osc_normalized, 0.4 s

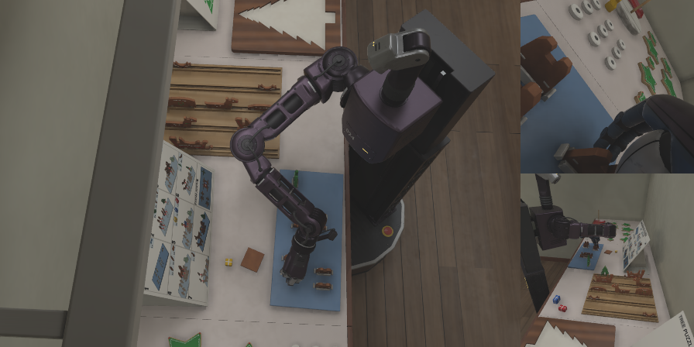R 446 140 47, 21 -17 -96, 70 72 3, 18, tips 12 24 104, 19 55 105, 5 55 105, -8 34 54, -18 34 47. Base. Camera 684 295 1485, -23 -29 -93, -80 61 0

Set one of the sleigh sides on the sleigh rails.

[-0.016, -0.052, 0.258, 0.000, 0.000, 0.000, 0.53, 0.000, 0.000, 0.000, 0.000, 0.000, 0.000, 0.000, 0.000, 0.000, 0.000, 0.000, 0.009, 0.006, -0.006, 0.014, 0.000, 0.000, 0.000]
